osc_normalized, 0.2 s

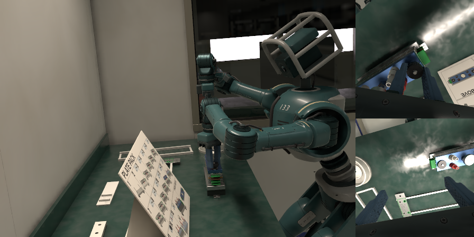R 379 -173 1039, 0 0 -100, 0 100 0, 110. L 386 79 898, 0 0 -100, 71 70 0, 29. Base. Camera 461 1409 1365, 3 -98 -21, -100 -1 -8

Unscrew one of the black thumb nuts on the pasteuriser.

[0.000, 0.000, 0.000, 0.000, 0.000, 0.000, -1.00, 0.002, 0.001, 0.001, 0.000, 0.000, 0.670, 1.00, 0.000, 0.000, 0.000]
